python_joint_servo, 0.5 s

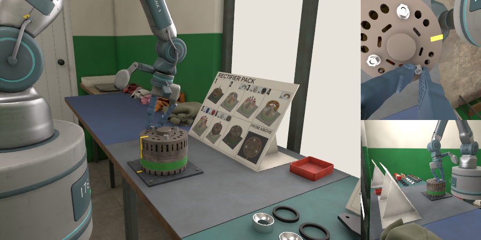R joints -34 30 124 16 39 -63, 328 256 132, -26 3 -96, -96 11 26, 13. Torso joints 255. Camera 328 -632 399, 10 96 -27, 99 -11 0
arm.servo_j([-0.601, 0.526, 2.165, 0.283, 0.672, -1.100])
arm.gripper.move(0.013)
torso.move(0.255)

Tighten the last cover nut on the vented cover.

arm.servo_j([-0.612, 0.526, 2.162, 0.262, 0.681, -1.115])
arm.gripper.move(0.017)
